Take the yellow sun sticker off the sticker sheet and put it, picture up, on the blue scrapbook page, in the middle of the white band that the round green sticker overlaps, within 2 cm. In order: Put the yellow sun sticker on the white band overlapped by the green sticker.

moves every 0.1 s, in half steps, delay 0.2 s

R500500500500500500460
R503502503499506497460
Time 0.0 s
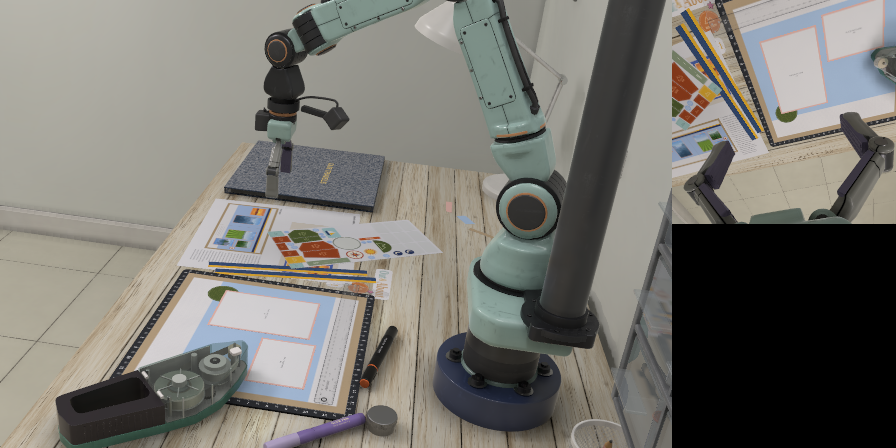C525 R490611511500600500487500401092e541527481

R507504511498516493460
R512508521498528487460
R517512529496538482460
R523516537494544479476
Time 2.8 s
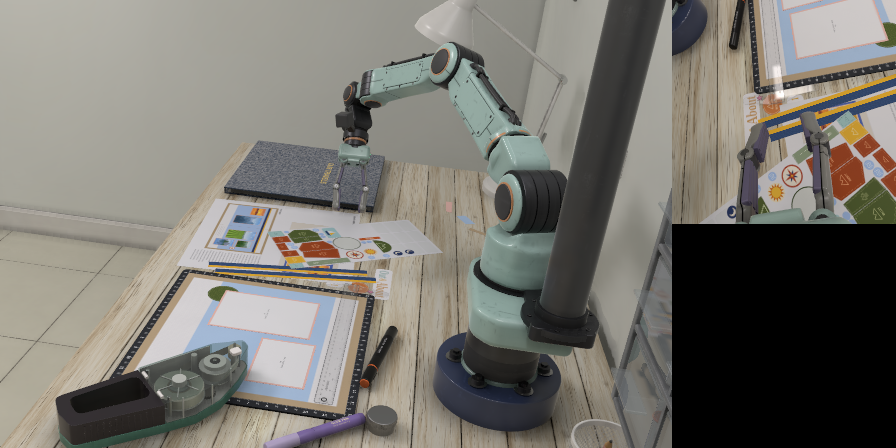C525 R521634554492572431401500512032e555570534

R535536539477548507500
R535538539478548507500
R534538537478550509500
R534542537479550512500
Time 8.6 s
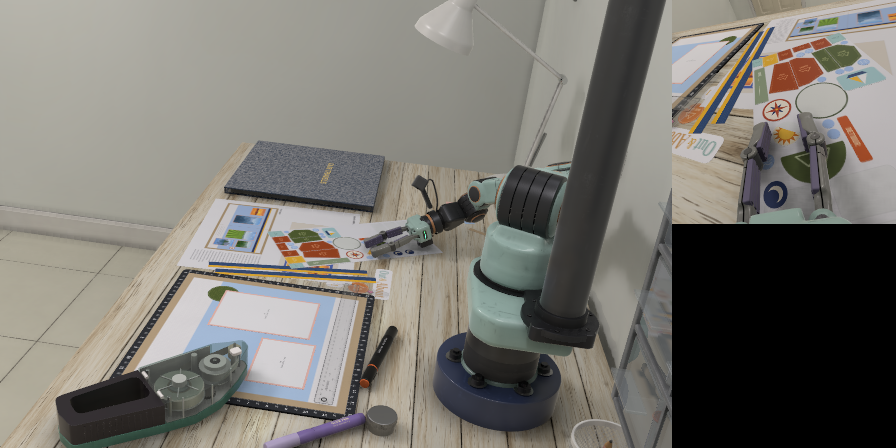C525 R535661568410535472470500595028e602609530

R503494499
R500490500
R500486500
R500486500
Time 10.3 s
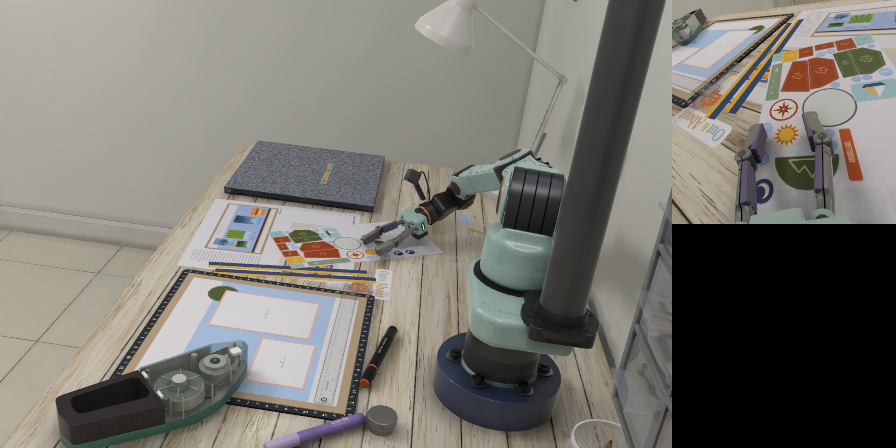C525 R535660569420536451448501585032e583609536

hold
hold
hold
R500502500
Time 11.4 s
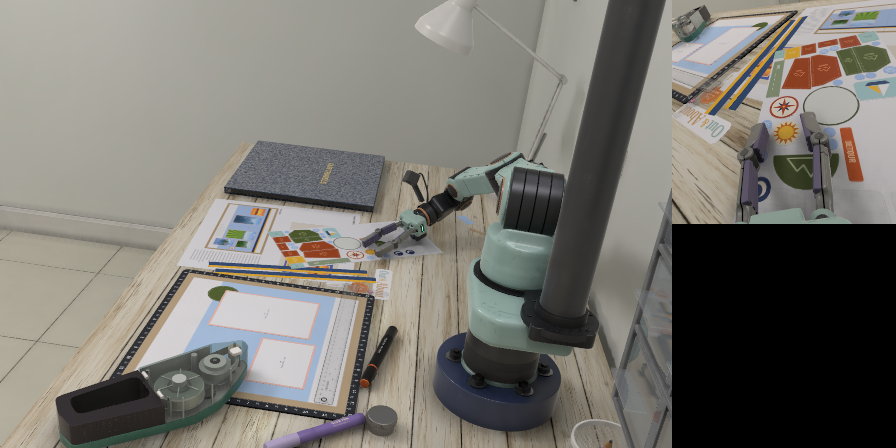C525 R535661569421536451447500585033e582610536

R500510500
hold
hold
hold
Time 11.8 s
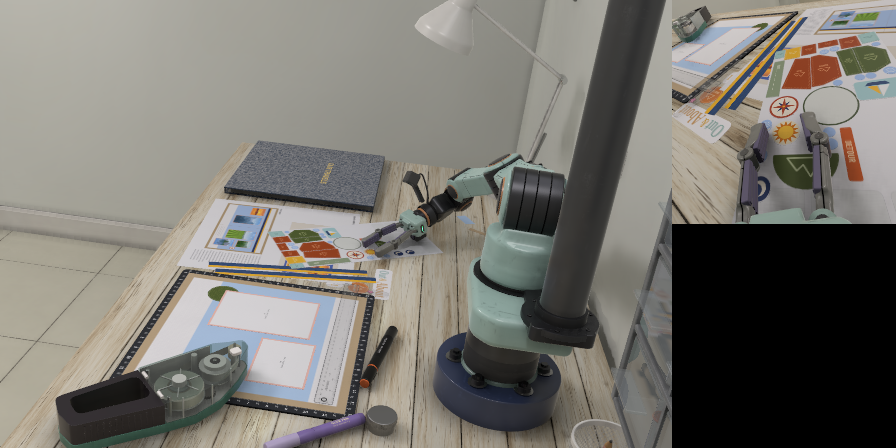C525 R535661569421535450447500585032e581611536

hold
R501508498501506498500
R501508498501510498495
R501508498501514496500
R501508498501516496500
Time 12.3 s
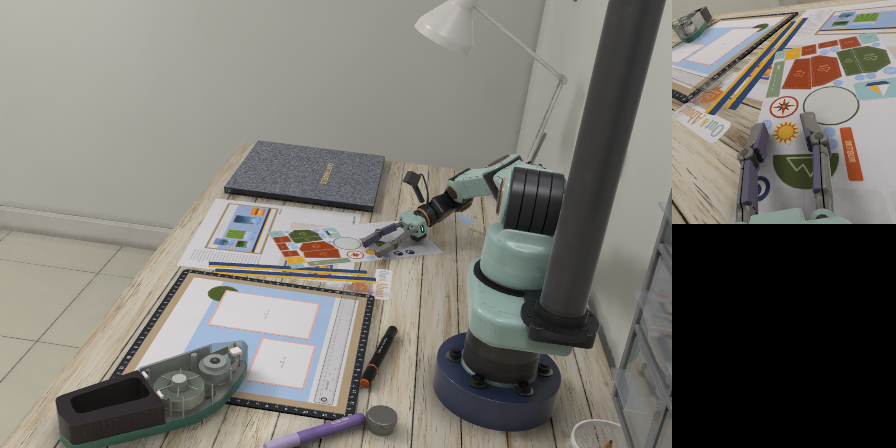C525 R535661569420534451448500585032e583610536

R501510498501518496500
R501510496501518498500
R501510496499518497500
R501510496499518497500
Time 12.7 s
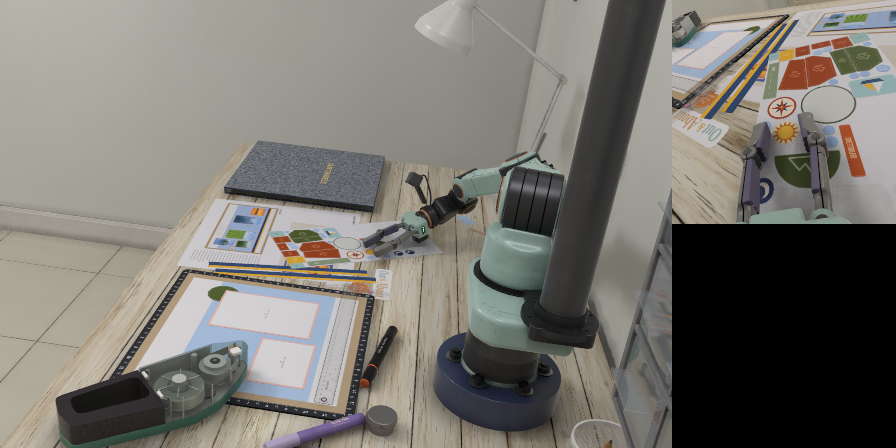C525 R535661569416535458455500589028e590608535

R501510496499518496500
R501510496499518496500
R501510496501518496500
R501508498501516498500
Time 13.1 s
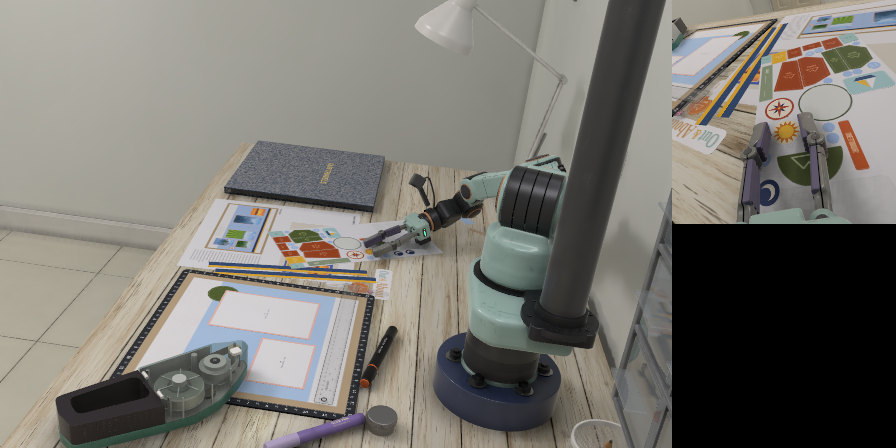C525 R535661569413535465463500593028e597609532

R501508498499512497500
R501508498499508497500
hold
hold
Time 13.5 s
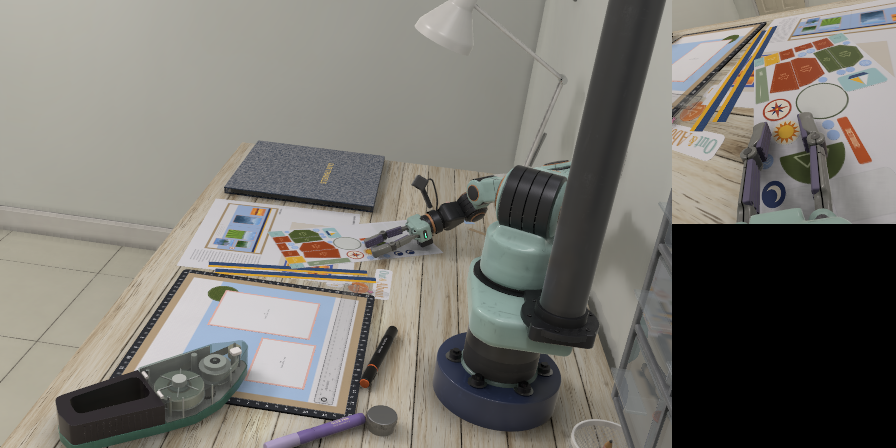C525 R535661568411535471469500595028e601609530

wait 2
R501506498
R501502498
R501498498
R500494500
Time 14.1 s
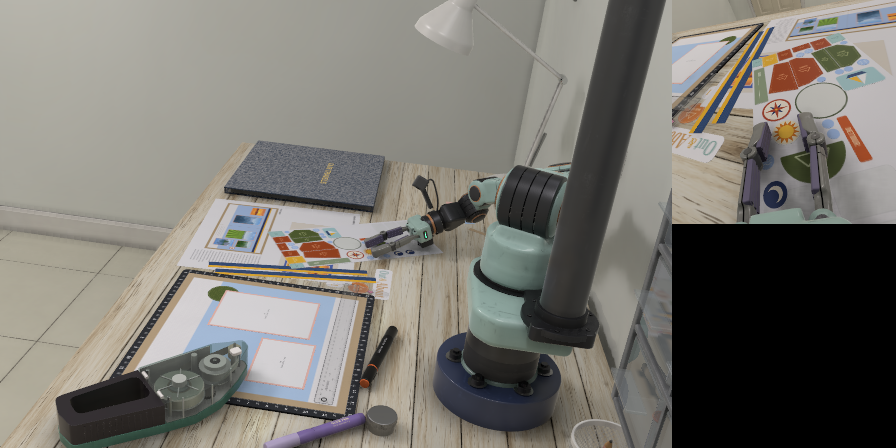C525 R535661568410535472471500596028e602610530

R500490500
R500486500
R500488500
hold
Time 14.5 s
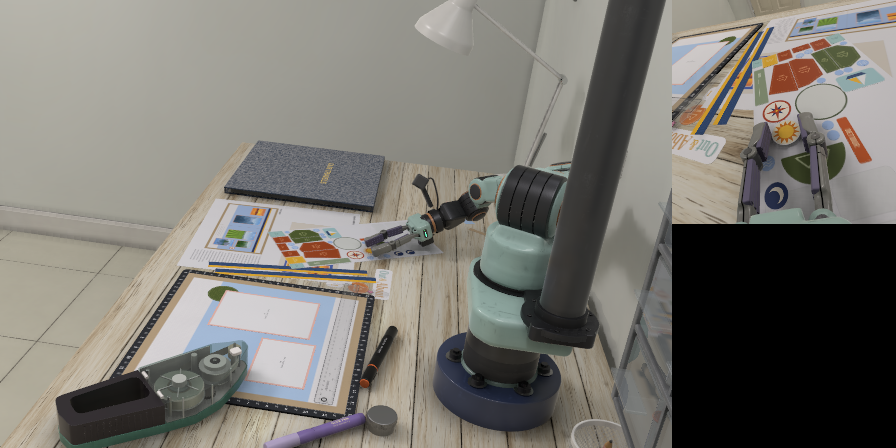C525 R535660568411535473471500596028e603609530

hold
hold
hold
R496494494
R489490488
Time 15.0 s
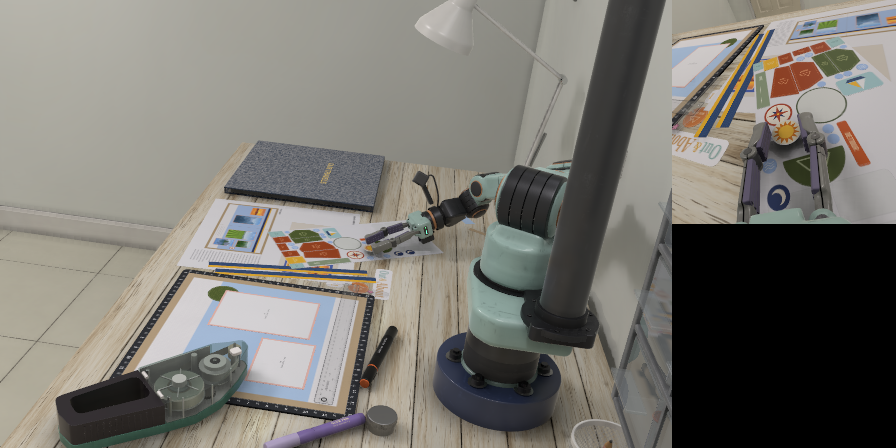C525 R535659568411536473471500596028e603608530

R478484478500498500500
R465480467500496500500
R449476451500492500500
R435476438500492500500
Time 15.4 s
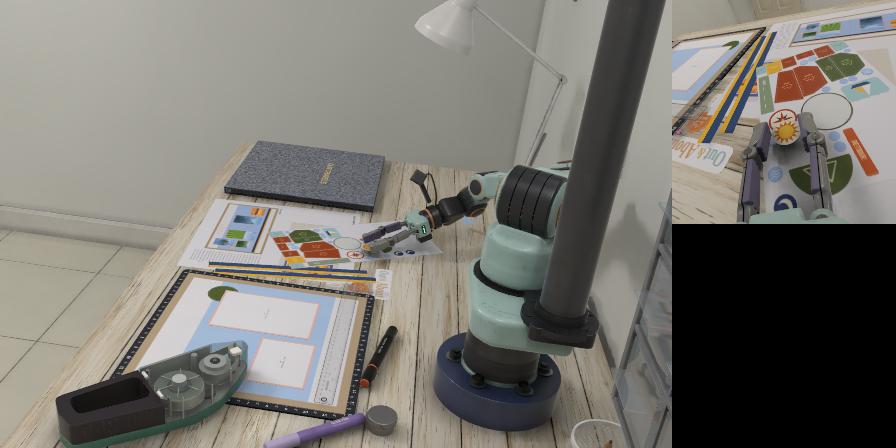C525 R532657566411536472470500595028e605608529

R421478422500490500500
R411480413500488500500
R405482406500488500500e492526497
R402486403500488500500
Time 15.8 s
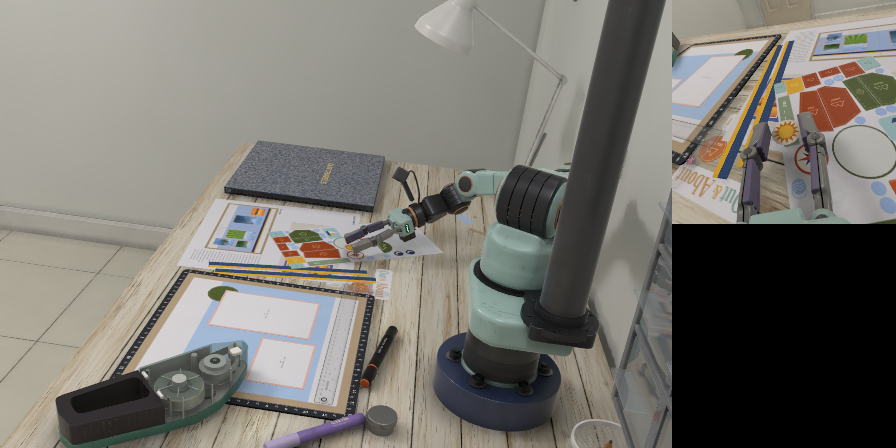C525 R521654555412536468466501594028e607609528

R401488401500488500500
R399492400500488500500e463514515
R399494400500488500500e454502522
R399498400500488500500e445498526
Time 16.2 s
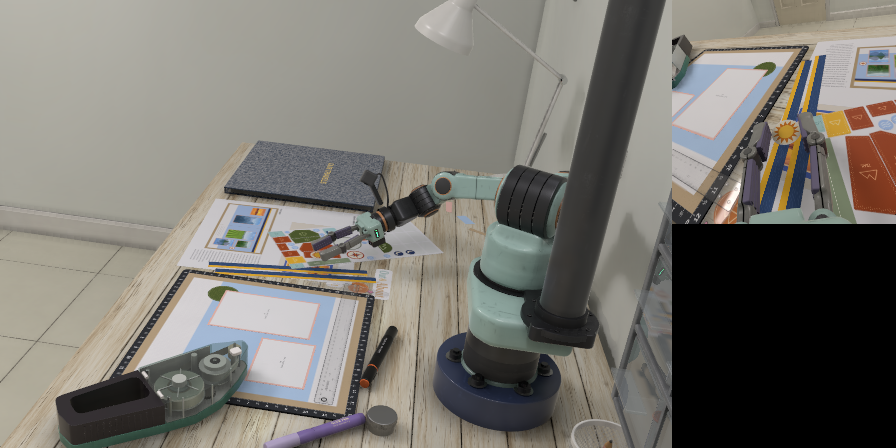C525 R506652541415536462460501591028e603613528

R401500401500488500500e433496528
R401502401500488500500e425498527
R400504402500488500500e415502526
R400508402500488500500e405498525
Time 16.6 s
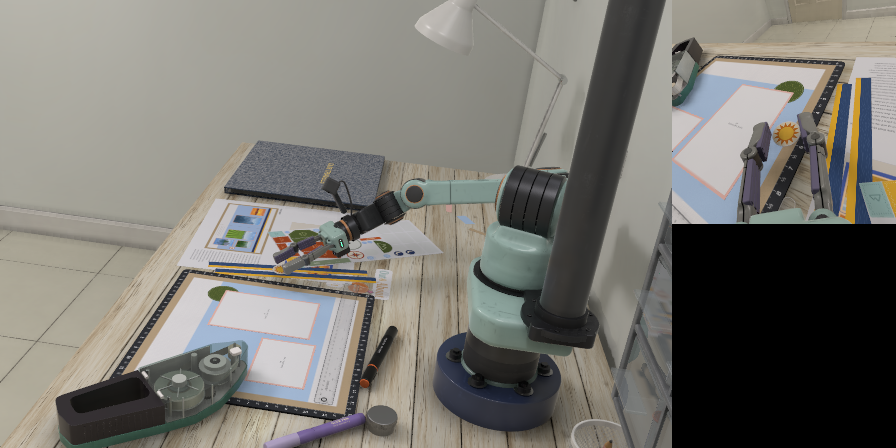C525 R491652526417536457454501589028e594612533

R400512402499488502500e399504518
R402516403499488502500e392502514
R407520407500490500500e392504507
R415524416500490500500e396508500
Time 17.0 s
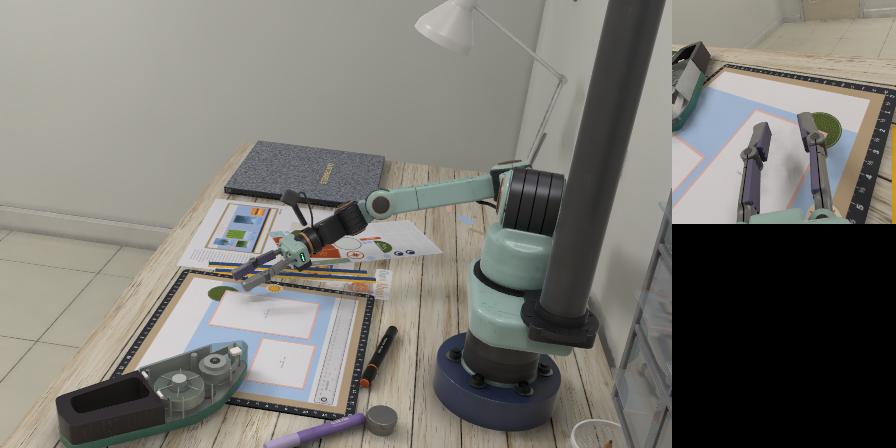C525 R476653511420536451448501585028e579612536

R429526429500492500500e408506496
R443526445500494500500e424502493
R460522461500496500500e445500494
R475518475
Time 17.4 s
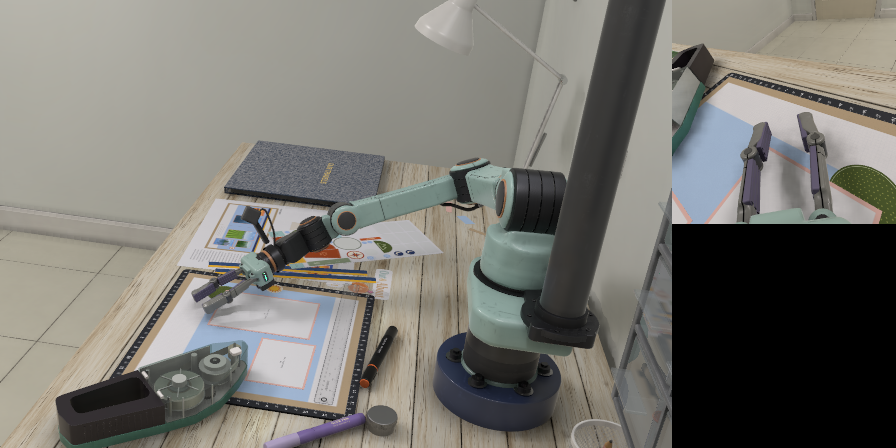C525 R464657500423536448444501583028e564613536

R487516487
R494514494
hold
hold
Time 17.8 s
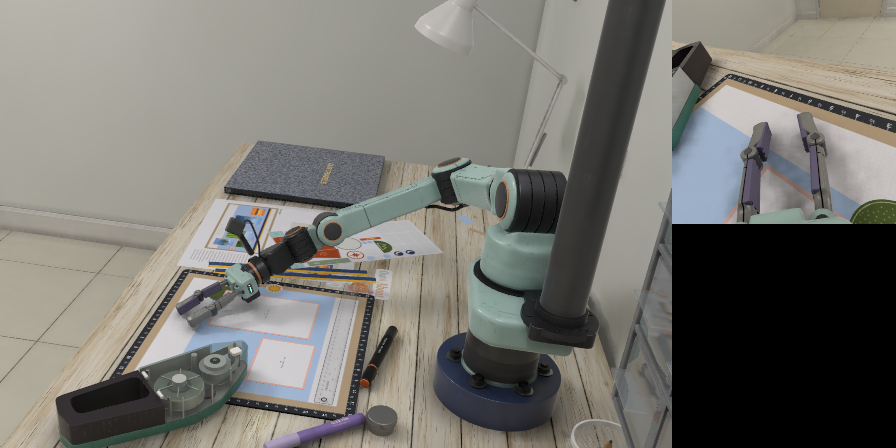C525 R461660497423536447443501582028e560614535

R500502500
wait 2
R506490506506490494500
R513478513510482489500
R526468524517470482500
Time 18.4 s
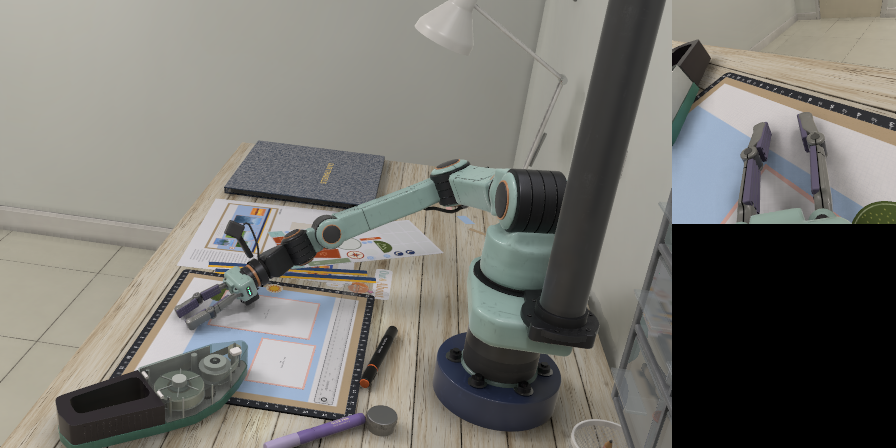C525 R461660497423536447443501582028e559614535

R537466534520464477500
R548470544523460476500
R555474550525458475500
R560480554527458477500
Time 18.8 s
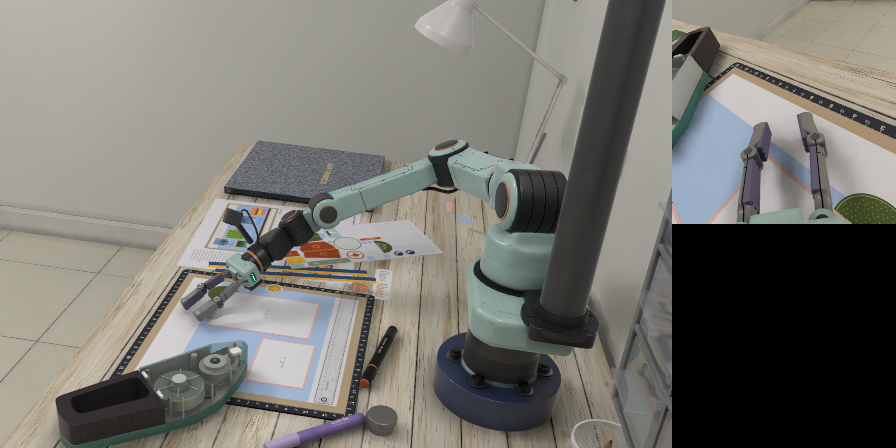C525 R464656500435547440432500573028e557601537

R562486555527456477500
R563492556528458480500
R563496556530456481500
R563500556531458483500
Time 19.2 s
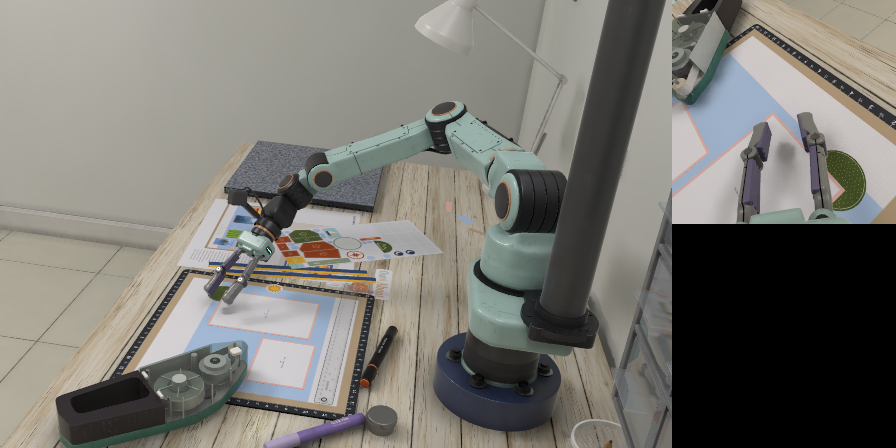C525 R473653508455562435417500556028e553587537

R563504556532456486500
R561510550532458488500
R554516546533458490500
R543518536530460491500
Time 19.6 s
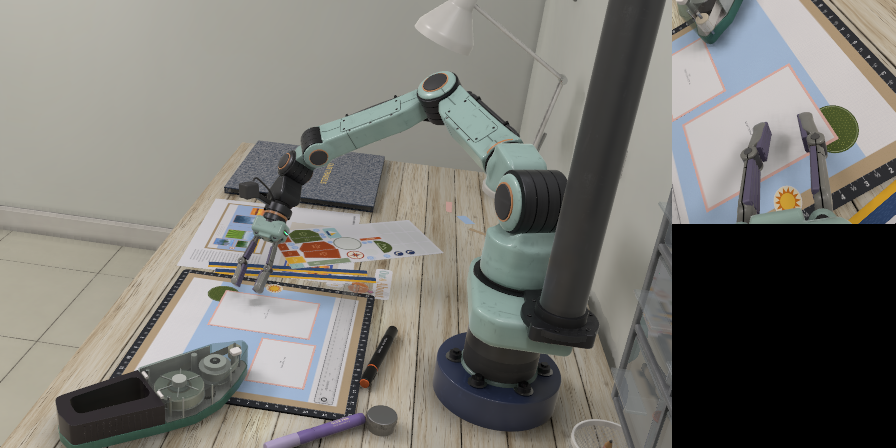C525 R483654516476575439407500537028e548576534

R531520526528466493500
R520514515519476494500
hold
R503504503
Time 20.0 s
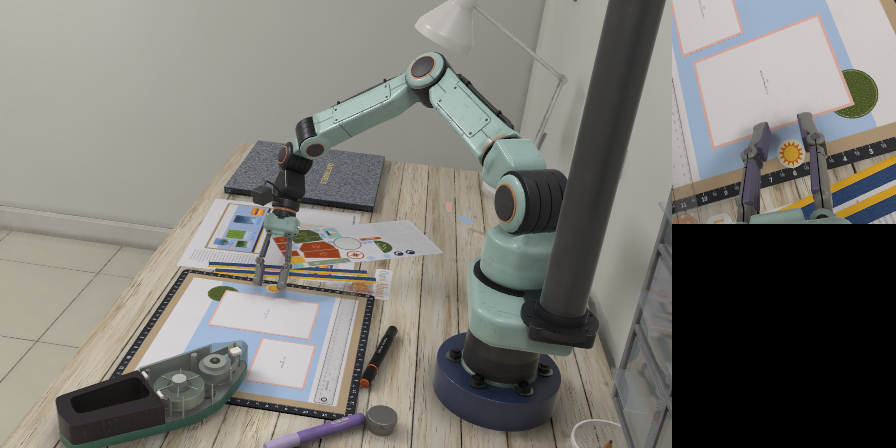C525 R490656522491585448402500517028e543571530

R499502502502498501500
hold
R500500500
R500500500500500500485
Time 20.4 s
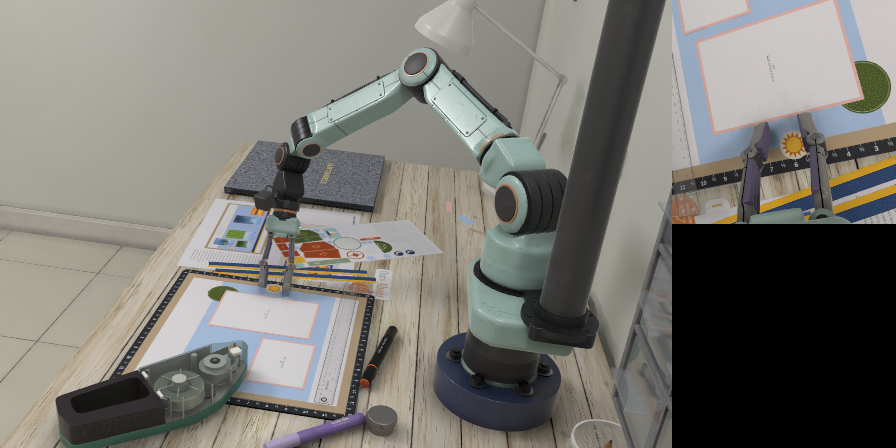C525 R490657522493587450401500513028e542571530

R496502499
R494506500
R494508500
R496508499
R498508499
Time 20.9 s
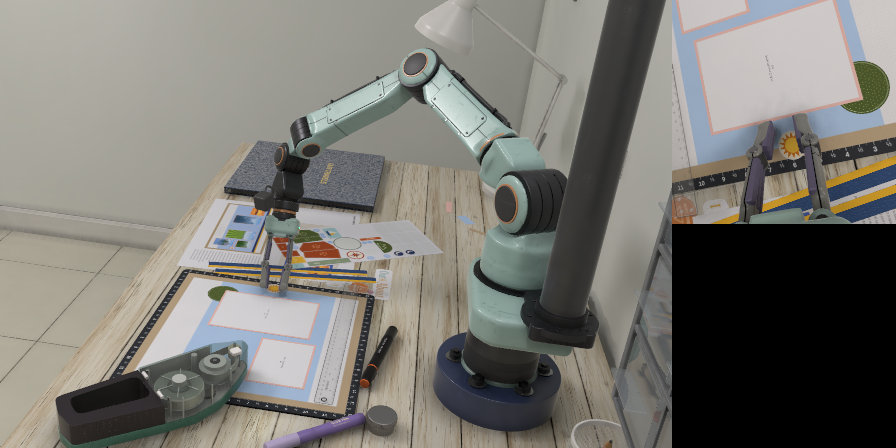C525 R490657522493587450401500513012e541571530

hold
R500506500
hold
hold
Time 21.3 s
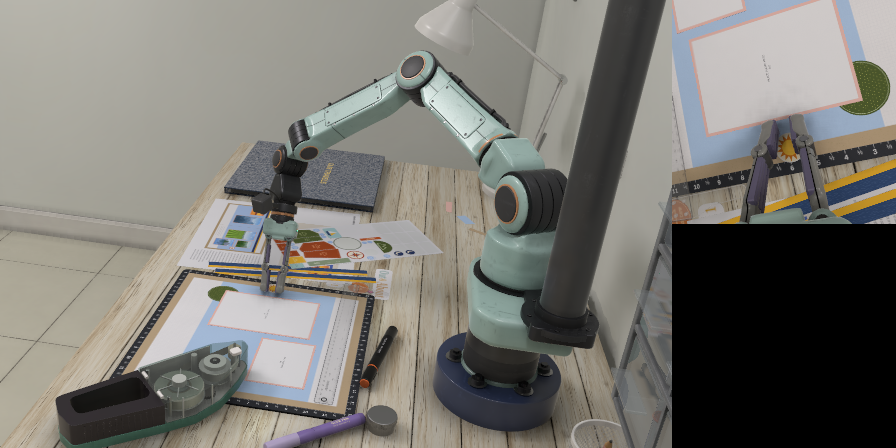C525 R489659522493587450401500513013e541572530

hold
R500502500
R499502502
R501502503
R501502504
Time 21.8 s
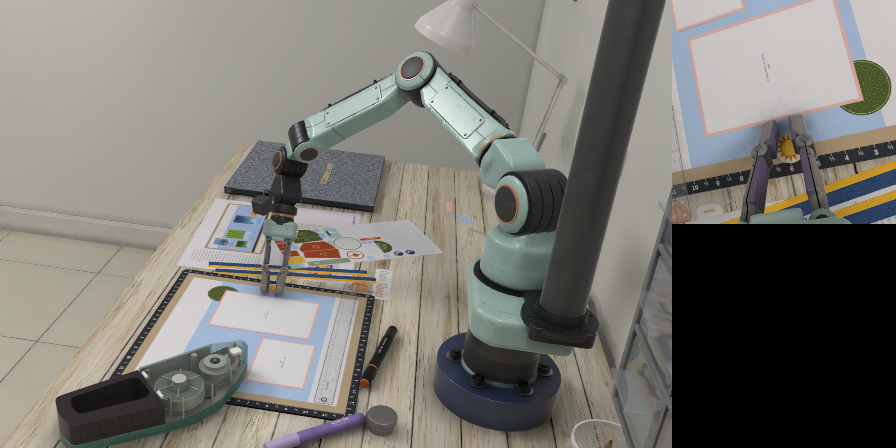C525 R489659522493587450401500513013e541572530

R502502507
hold
R501502509
R501502509
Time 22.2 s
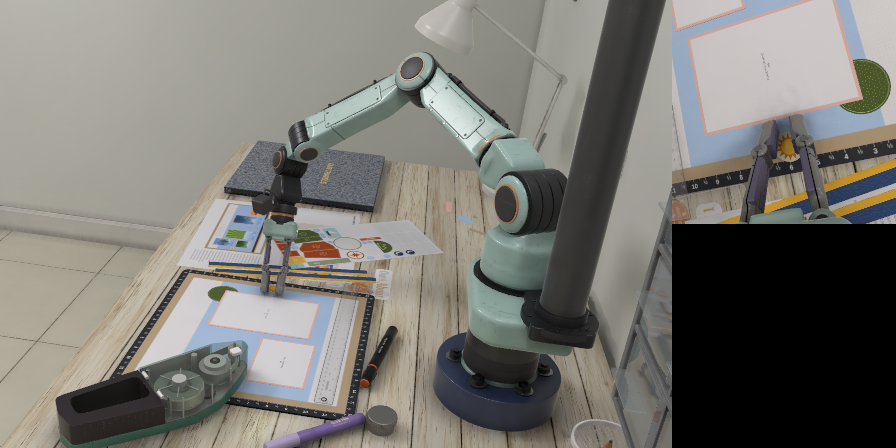C525 R489659523493586450401500513013e541572530

R501502509
R501502509
R503502510
R502502511
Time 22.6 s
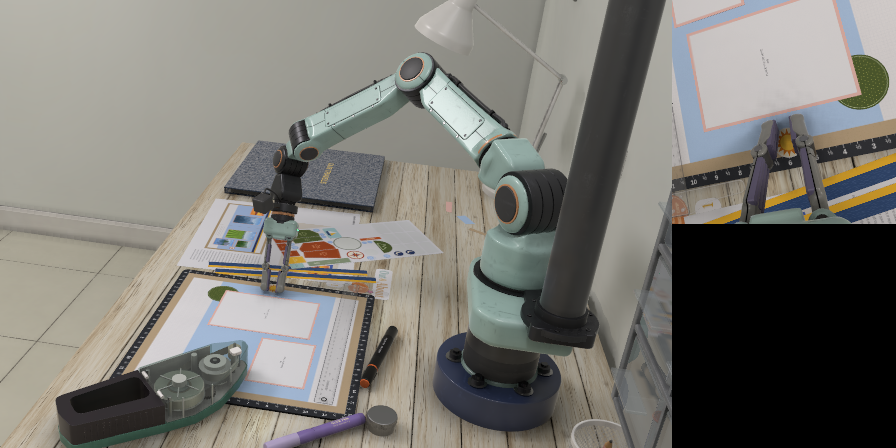C525 R490659524493586450401500513013e540572530

hold
hold
hold
hold
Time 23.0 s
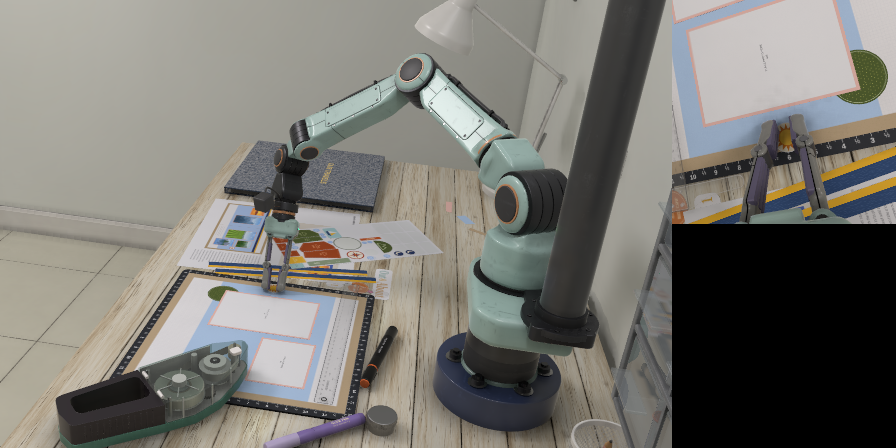C525 R490659525493586450401500513013e540573530

R500498500
R503494499
R507492492
R515492482
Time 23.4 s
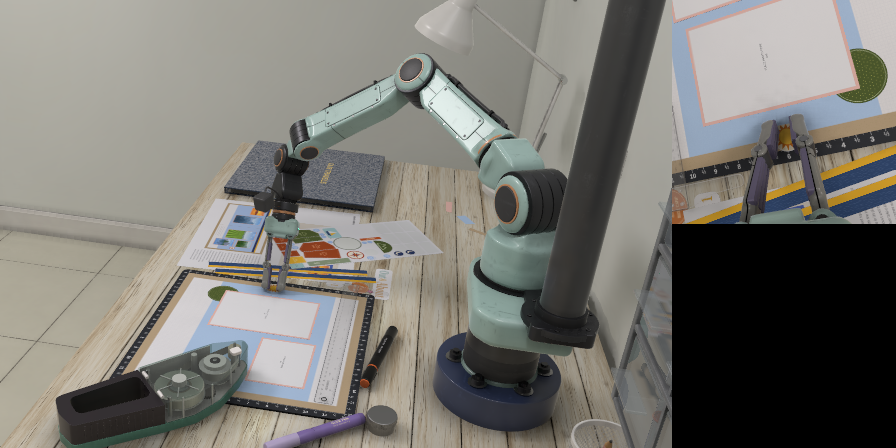C525 R490659525493587450401500513013e540572530

R520496479
R522500480501500498500
R517504487
R511506493
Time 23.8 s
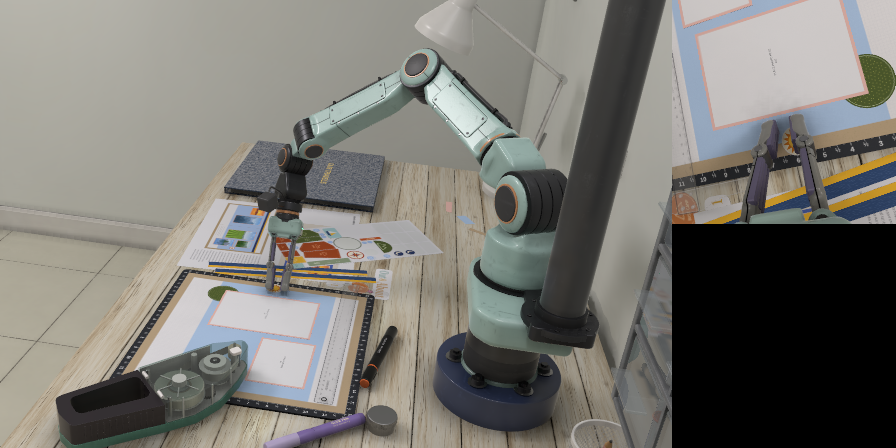C525 R492658522493587451401500513013e543570530

R505506498
R503506499
R500504500
R499504502
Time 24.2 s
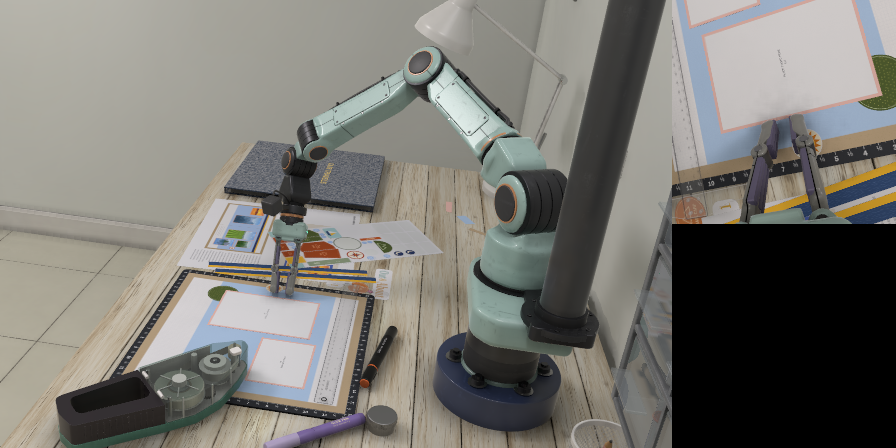C525 R494659522494587451401501514013e543570530

hold
R501502504
R502502507500500500500
hold
R501502509
